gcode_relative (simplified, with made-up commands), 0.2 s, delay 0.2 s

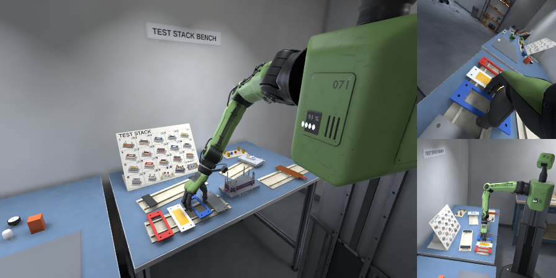R 235 -419 36, -6 2 -100, 96 26 -5, 53, tips 15 12 125, 24 80 126, 6 80 125, -10 40 59. Base. Camera 407 230 559, -31 -89 -32, -95 32 1

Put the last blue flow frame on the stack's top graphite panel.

G91 G1 X4.6 Y4.5 Z2.1 A-0.6 B-2.3 C4.2 S38.7
M100 (ring) 0.0 0.8 -1.6
